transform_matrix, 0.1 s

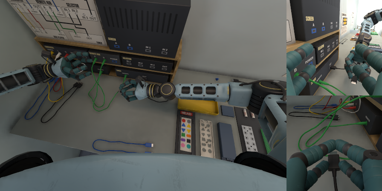R 431 98 887, 25 91 -32, 97 -26 0, 0, tips 19 -3 129, 19 7 130, -19 14 130, -19 -15 130. L 484 243 1005, 15 -98 9, -99 -15 1, 59, tips 19 38 131, 19 -38 131, -19 -38 131, -19 38 131. Base. Head 0 60. Camera 120 1 1376, 49 0 -87, 0 -100 0
right matrix: 0.081 0.966 0.246 0.431 0.311 -0.259 0.915 0.098 0.947 0.002 -0.321 0.887; gripper: 0.000; thumb: 0.019 -0.003 0.129; index: 0.019 0.007 0.130; middle: -0.019 0.014 0.130; ring: -0.019 -0.015 0.130
left matrix: -0.008 -0.988 0.152 0.484 0.093 -0.152 -0.984 0.243 0.996 0.006 0.093 1.005; gripper: 0.059; thumb: 0.019 0.038 0.131; index: 0.019 -0.038 0.131; middle: -0.019 -0.038 0.131; ring: -0.019 0.038 0.131
base: 0.000 0.000 0.000
head: 0.001 1.052

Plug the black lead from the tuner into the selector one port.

right matrix: 0.142 0.895 0.423 0.437 0.280 -0.446 0.850 0.095 0.949 -0.002 -0.314 0.899; thumb: 0.019 0.016 0.118; index: 0.019 -0.023 0.110; middle: -0.019 -0.016 0.112; ring: -0.019 0.016 0.112
left matrix: -0.008 -0.988 0.152 0.484 0.092 -0.152 -0.984 0.243 0.996 0.006 0.092 1.005; gripper: 0.060; thumb: 0.019 0.037 0.131; ring: -0.019 0.037 0.131
